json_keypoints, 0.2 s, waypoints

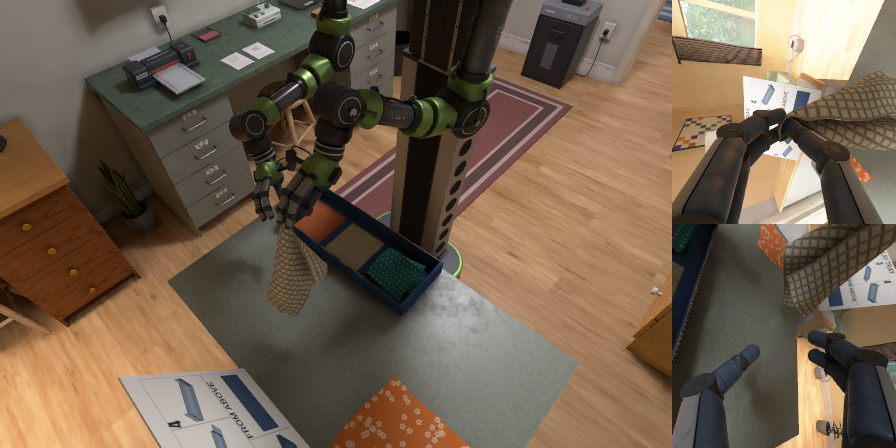R 541 32 186, 48 73 -48, 61 12 78, 52, tips 0 -36 146, 12 34 147, -12 34 147. L 596 214 368, 90 19 -40, -39 -8 -92, 0, tips 0 5 147, 12 -6 148, -12 -5 148. Base. Camera 828 678 950, -38 -52 -77, -75 65 -7
{"right": {"points": [483.9, -55.6, 243.8, 519.1, 28.1, 157.3, 563.1, 36.9, 214.1], "thumb": [0.0, -35.6, 145.7], "index": [11.5, 33.9, 146.8], "middle": [-11.5, 34.0, 147.0]}, "left": {"points": [488.3, 190.3, 416.0, 591.8, 212.7, 358.7, 599.6, 214.3, 377.0], "thumb": [0.0, 4.9, 147.1], "index": [11.5, -6.3, 147.6], "middle": [-11.5, -4.9, 148.2]}, "base": [0.0, 0.0, 0.000]}

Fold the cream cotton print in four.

{"right": {"points": [479.9, -54.6, 241.0, 518.1, 30.9, 157.7, 564.1, 34.2, 213.6], "thumb": [0.0, -35.6, 145.6], "index": [11.5, 34.6, 146.9], "middle": [-11.5, 34.3, 147.1]}, "left": {"points": [489.4, 183.5, 416.8, 592.6, 206.7, 359.3, 600.6, 208.4, 378.0], "thumb": [0.0, -6.5, 141.7], "index": [11.5, 1.4, 144.2], "middle": [-11.5, 5.1, 143.9]}, "base": [0.1, -0.1, -0.001]}
